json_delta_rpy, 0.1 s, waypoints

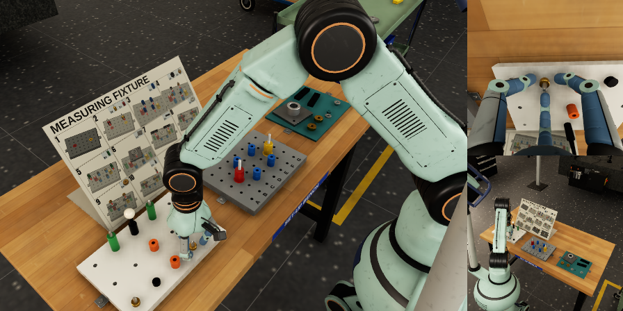R 380 287 876, 0 0 -100, 51 86 0, 35, tips 0 -25 147, 22 13 147, -22 13 146. Base. Camera 4 610 1619, 45 -57 -69, -78 -63 1

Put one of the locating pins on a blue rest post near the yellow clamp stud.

{"arm": {"position": {"x": 0.1, "y": -0.2, "z": 0.2}, "rotation": {"roll": 0.1, "pitch": -0.1, "yaw": 0.0}, "grip": 0.23, "thumb": {"thumb_x": 0.0, "thumb_y": 2.5, "thumb_z": 0.0}, "index": {"index_x": -1.9, "index_y": -1.0, "index_z": 0.0}, "middle": {"middle_x": 1.6, "middle_y": -1.1, "middle_z": 0.0}}, "base": {"forward": 0.0, "left": -0.2, "turn_left": 0.0}}
